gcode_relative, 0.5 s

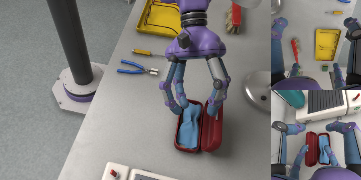R 912 -391 157, 46 -58 -67, -63 32 -71, 87, tips 0 -54 179, 53 0 179, 0 53 178, -53 0 179. L 735 -40 299, 0 0 -100, -42 -91 0, 195, tips 0 110 179, 110 0 179, 0 -110 179, -110 0 179. Camera 953 -717 622, -33 49 -81, 83 55 0

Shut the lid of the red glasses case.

T1 G91 G1 X5.7 Y3.2 Z-42.8 A-0.4 B0.4 C-0.2 S181.3
T1 M100 (thumb) 0.0 -43.0 0.3
T1 M100 (index) 42.4 0.0 0.5
T1 M100 (middle) 0.0 42.3 0.5
T1 M100 (ring) -42.4 0.0 0.5
T2 G91 G1 X0.1 Y1.3 Z0.0
